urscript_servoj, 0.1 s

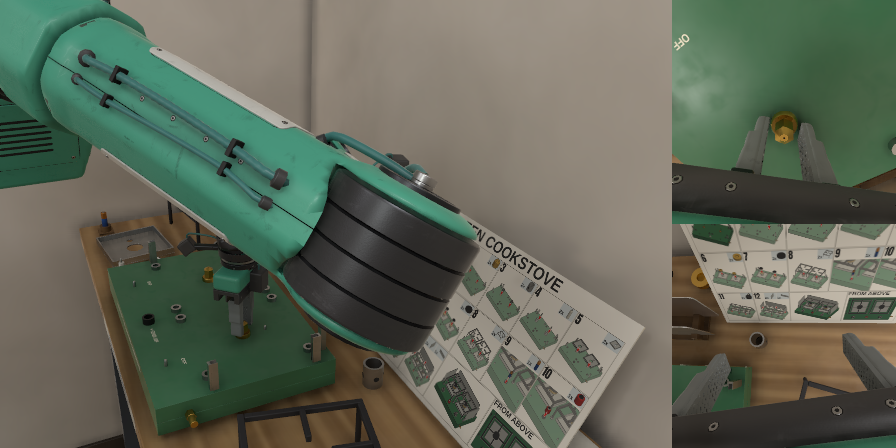R joints 58 65 -89 133 -152 67 -107, 480 -254 276, 54 7 -84, 13 -99 0, 110. L joints 53 17 -105 103 49 -76 -130, 354 -14 85, -1 -1 -100, 72 69 -1, 29. Torso joints 888. Base. Camera 32 -901 717, 45 79 -42, 87 -48 3
servoj([1.0095, 1.1340, -1.5496, 2.3273, -2.6469, 1.1662, -1.8665]) # right
rq_move(0) # right
servoj([0.9286, 0.2898, -1.8290, 1.8046, 0.8535, -1.3327, -2.2622]) # left
rq_move(188) # left
set_torso([0.888])
set_base([0.000, 0.000, 0.0000])

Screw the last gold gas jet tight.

servoj([0.8797, 0.3022, -1.7745, 1.8075, 0.8169, -1.3702, -2.0333]) # left
